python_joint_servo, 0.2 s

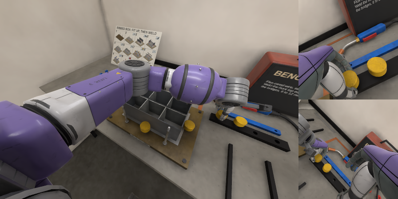R joints 108 67 -48 117 81 -88 30, 491 -250 255, -1 0 -100, 96 29 -1, 63, tips 15 7 124, 23 86 126, 6 86 125, -10 40 66. L joints 109 11 -89 86 44 -71 86, 588 -101 52, 0 -20 -98, -100 0 0, 37, tips 15 -20 124, 24 -71 125, 6 -72 125, -10 -41 66. Torso joints 375. Base. Camera 172 42 434, 60 36 -71, 52 -85 0
right.servo_j([1.888, 1.164, -0.835, 2.047, 1.409, -1.539, 0.517])
right.gripper.move(0.063)
right.move_thumb(0.015, 0.007, 0.124)
right.move_index(0.023, 0.086, 0.126)
right.move_middle(0.006, 0.086, 0.125)
right.move_ring(-0.010, 0.040, 0.066)
left.servo_j([1.902, 0.189, -1.549, 1.499, 0.764, -1.236, 1.497])
left.gripper.move(0.037)
left.move_thumb(0.015, -0.020, 0.124)
left.move_index(0.024, -0.071, 0.125)
left.move_middle(0.006, -0.072, 0.125)
left.move_ring(-0.010, -0.041, 0.066)
torso.move(0.375)
base.move(0.000, 0.000, 0.000)

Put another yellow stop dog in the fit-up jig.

left.gripper.move(0.021)
left.move_thumb(0.017, -0.045, 0.117)
left.move_index(0.023, -0.059, 0.122)
left.move_middle(0.006, -0.060, 0.121)
left.move_ring(-0.010, -0.041, 0.063)
